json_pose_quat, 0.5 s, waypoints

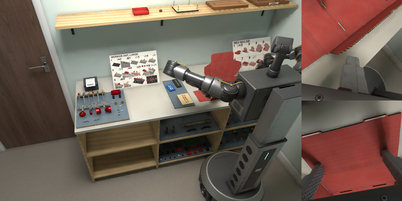R 482 -290 817, 1 33 -94, -100 3 0, 100. L 360 141 895, 25 -63 -74, -81 -56 20, 0. Base. Camera -801 983 2037, 72 -20 -66, -27 -96 0
{"right": {"position": [0.482, -0.290, 0.817], "rotation": [0.121, -0.685, 0.709, 0.116], "gripper": 0.100}, "left": {"position": [0.360, 0.141, 0.895], "rotation": [0.246, 0.842, -0.401, 0.265], "gripper": 0.000}, "base": [0.000, 0.000, 0.000]}

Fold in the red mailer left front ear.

{"right": {"position": [0.481, -0.291, 0.804], "rotation": [0.121, -0.682, 0.712, 0.115]}, "left": {"position": [0.363, 0.132, 0.875], "rotation": [0.246, 0.843, -0.401, 0.263]}}
